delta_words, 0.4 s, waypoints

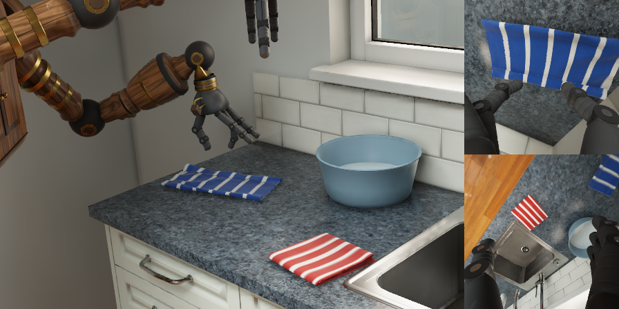R 41 272 1404, 0 100 0, 3 0 100, 126, tips 0 -75 145, 23 74 147, 0 74 147, -23 74 147. L -80 602 1778, 13 99 -6, -89 14 44, 53, tips 0 36 145, 23 -103 129, 0 -34 146, -23 -102 130. Camera 718, -3 34 94, 100 8 0

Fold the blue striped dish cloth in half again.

R right 0 L right 28 down 14 near 8 ccw 16 tipleft 1 close 35t500480500i500500500m500519501r500498499
